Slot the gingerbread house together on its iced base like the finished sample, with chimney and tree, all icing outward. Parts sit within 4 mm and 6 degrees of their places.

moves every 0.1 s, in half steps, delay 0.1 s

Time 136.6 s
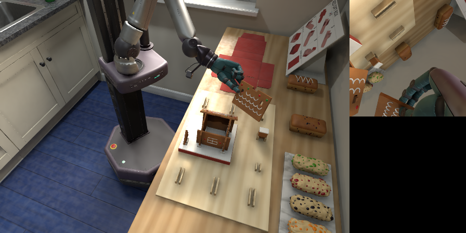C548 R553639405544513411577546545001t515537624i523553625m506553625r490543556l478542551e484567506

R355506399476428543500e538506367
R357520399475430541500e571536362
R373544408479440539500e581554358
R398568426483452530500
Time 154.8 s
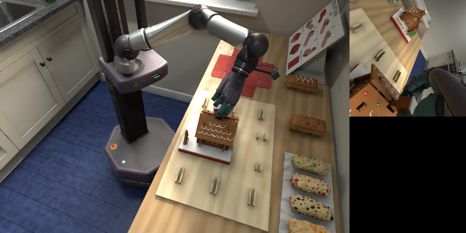C548 R538645387461592508469496405019t516530624i524563625m506563625r490542560l479540554e525610489

R507510497509500525500t501509498i499496499m500496498l500500499
R506510497508500521500t502511498i499495499m500495498r499501498l500501498
R501508496505500513500t502512497m500494498r499501498
R498510498t503512497r500501498l500501498
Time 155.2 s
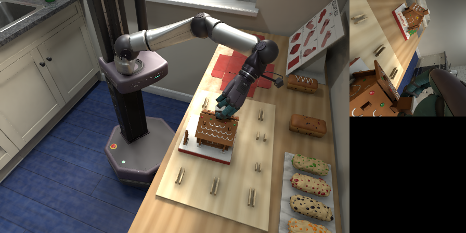C548 R539647386449585513470496405018t514530624i523562625m507563625r490542558l479541553e527616483

R496506499500500502500t502509498i500497499m499496498r500500498
Rt503507498i500498499r500500499
Rt503506499i500499500m500497499r500500501l500499501
Rt503505499m500498499r500499502l501499502
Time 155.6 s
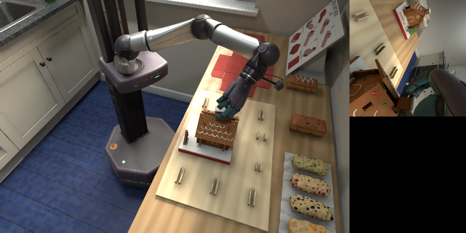C548 R539648386447584513470496405018t514529624i524562625m506563625r490543557l478542551e527617482

Rt503510498i499497499m500496499
Rt503509498i499497499
R498500500t503508498i500498499m500497499
R498500502500502500500
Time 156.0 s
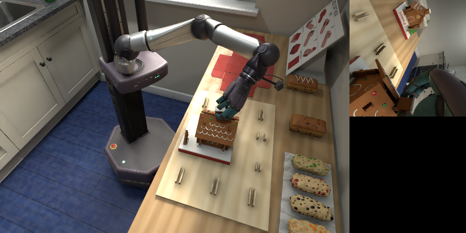C548 R539648386447584514470496405018t515529625i523562625m506562625r490542559l479541553e527617482

R499500504500504500500m500498499
R499502504500506502500t502509498m500497499
R499502504t502511497i499496499m500496498r500501499l500501499
Rt502512497i499495499m500495498r500501498
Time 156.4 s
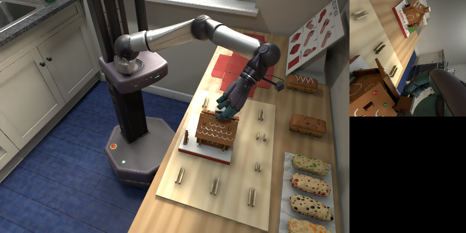C548 R539648386447583515468496405018t516530624i524563625m507563625r490542559l479541553e527618481

R496500503500502502500t501512497i499494499l500501498
Rt501513496i499493498
Rt501512497r500501499
Rt501511497i499494498
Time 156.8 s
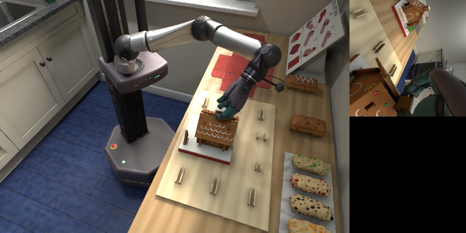C548 R539648387446583515467496406018t516530624i524563625m507563625r490543557l478542551e528618481

Rt501510498i499495499
Rt501509498m499496499
R494500501502500500500
R492500501502500502500t501508498i500496499
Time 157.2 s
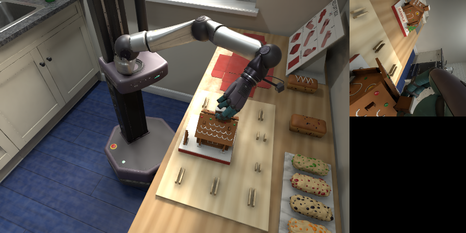C548 R539648387446583515467496406018t516530625i523563626m506563625r490543556l478542551e528618481

Rt501506498m500497499r500499501l500499501
R493500503500500502500t500505499i500497499m500498500r500499502l500499502
Rt500504499i500498499r500499503l501499503
R496500503t500505499i500497499r500499503
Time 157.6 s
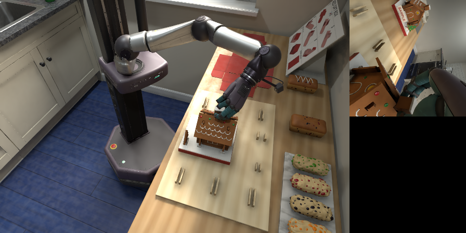C548 R538648387445582516467496406019t516530625i524563626m506563625r490542558l478541552e528618481

hold
Rt500507498i499496499m500497499
hold
Rr500500499
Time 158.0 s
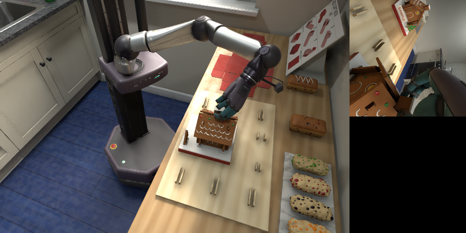C548 R538648387445582516467496406019t516530624i524563625m506563626r490542560l479541554e528619481

R496498501500502500500t501508498m500496498l500500499
R496496501500504500500t501509498i499495499m500495498r499501498
R494494501500506500500t501510497i499494498r499501498l500501498
R494492501500506500500t500511497r500501498
R494492501502506500500r500501498l500501498
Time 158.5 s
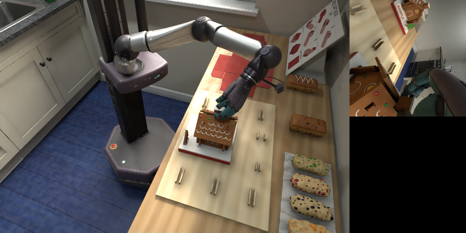C548 R538648387445582517465496406018t516530624i523563625m506563625r490542558l478541553e528619480

R494492501502506500500m500495498
R494494501t501512497i500493499m500494498
Rt501513497r500500499
Ri499493498m499494498
